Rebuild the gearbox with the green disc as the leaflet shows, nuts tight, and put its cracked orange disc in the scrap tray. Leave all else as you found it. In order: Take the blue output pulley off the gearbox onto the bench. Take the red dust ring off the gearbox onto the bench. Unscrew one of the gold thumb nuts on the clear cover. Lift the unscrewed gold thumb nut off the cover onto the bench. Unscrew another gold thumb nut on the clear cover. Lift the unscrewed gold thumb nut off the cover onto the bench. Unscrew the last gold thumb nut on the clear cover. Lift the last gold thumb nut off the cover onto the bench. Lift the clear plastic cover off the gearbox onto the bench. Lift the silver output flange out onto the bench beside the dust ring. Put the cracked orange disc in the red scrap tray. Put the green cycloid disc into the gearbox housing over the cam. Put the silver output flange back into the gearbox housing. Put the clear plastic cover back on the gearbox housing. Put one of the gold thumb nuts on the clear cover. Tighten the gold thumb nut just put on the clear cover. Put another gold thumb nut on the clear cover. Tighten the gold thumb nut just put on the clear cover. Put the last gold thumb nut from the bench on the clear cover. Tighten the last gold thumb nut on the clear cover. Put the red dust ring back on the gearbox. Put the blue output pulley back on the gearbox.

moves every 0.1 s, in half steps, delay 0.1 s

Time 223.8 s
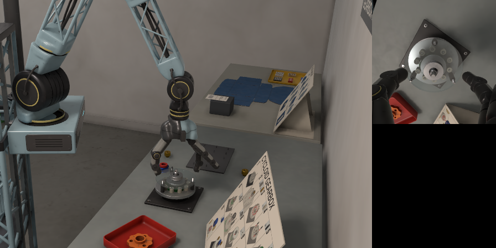C522 R502673578500600500597500526137t500422679i530622659m500582679r470624657e441505581

Rt500490498
hold
R500496500t500500499i500502498m500498500
R500480500t500505499m500494500
R502464499t500508499m500491500
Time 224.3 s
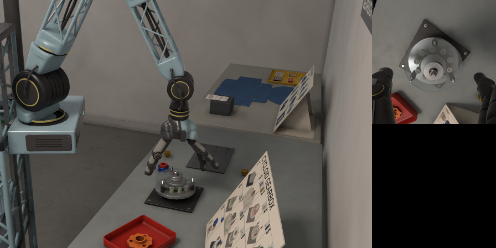C522 R502673578500600500597500526152t500410676i530622659m500589678r470624657e440505581

R517464493t500509499m500490500
R536476486500498500500t500510500m500490500
R552496479500496500500t500509500m500490500
R556508476500494500500t500508500m500490500
R554516477500494500500t500507500m500489500
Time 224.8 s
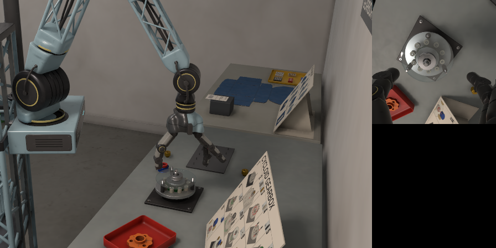C522 R510667575500600500596500528126t500423676i530621660m500573678r470624657e441506579

R554518479500494500500t500506500m500489500
R554520479t500507500m500488500
R554520479500496500500t500507500m500488500
R554520479499494498500t500508500m500488500
R554520479499494498500t500509500m500489500
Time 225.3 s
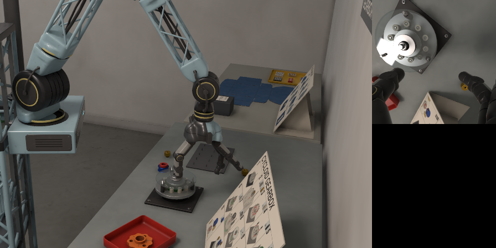C522 R525672569500600500594500533097t500433676i530621660m500554678r470624657e452513574

R554520479499496498500t500509500m500489500
R554520479500496500500t500509500m500488500
R554520479499494498500t500509500m500488500
R554520479499494498500t500509500m500488500
R554518479499494498500t500509500m500488500
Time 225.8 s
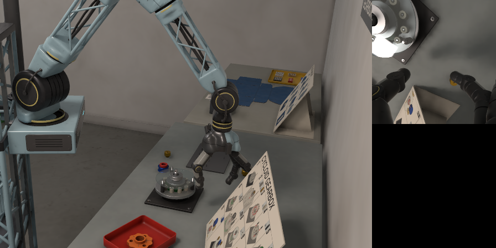C522 R537677564500600500593500537071t500444676i530621660m500538678r470624657e463521569

R554518479t500510500m500495500
R554520479499496498500t500511500m500495500
R552520479500496500500t500512500m500496500
R549518480500494500500t500512500
R541514484t500512499m500498500
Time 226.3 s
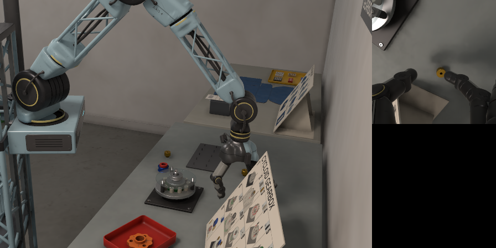C522 R552682558499600500591501541044t500460676i530621660m500528678r470624657e472530565

R525508491499498498500t500503499m500496499
Rt500507498i500501499m500488497r500497502
R500500500t500503500i500503497m500501500r500500499
Rt500504500m500503501r500501499
Rt500501500m500503501
